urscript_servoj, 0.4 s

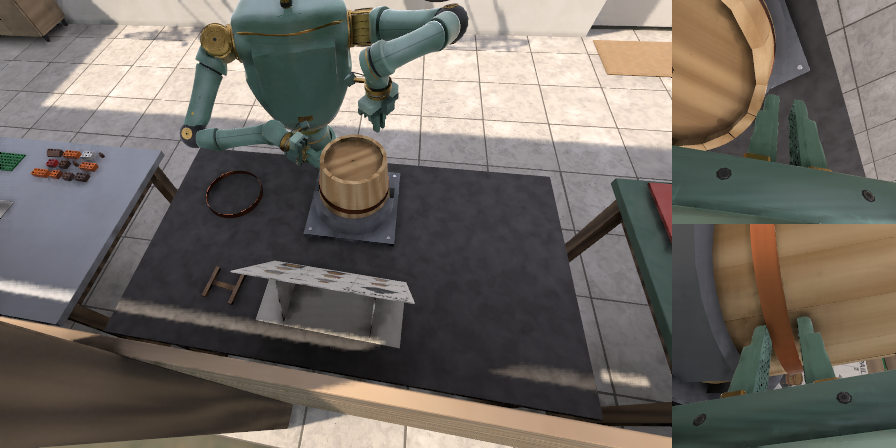R joints 53 34 -80 124 -4 -44 -13, 457 51 141, 63 76 -19, 13 14 98, 25. L joints 125 45 -100 104 -113 124 -127, 466 231 284, -7 8 -99, -61 78 10, 11. Torso joints 269. Base. Camera 1195 76 943, -53 0 -85, 10 99 -6
servoj([0.9325, 0.5865, -1.3971, 2.1610, -0.0652, -0.7700, -0.2333]) # right
rq_move(198) # right
servoj([2.1819, 0.7919, -1.7370, 1.8184, -1.9795, 2.1613, -2.2158]) # left
rq_move(230) # left
set_torso([0.269])
set_base([0.000, 0.000, 0.0000])

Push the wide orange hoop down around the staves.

servoj([0.8280, 0.5804, -1.3551, 2.1033, -0.2585, -0.6549, -0.2022]) # right
servoj([2.1817, 0.7921, -1.7375, 1.8174, -1.9797, 2.1611, -2.2169]) # left
set_base([0.000, 0.000, -0.0004])
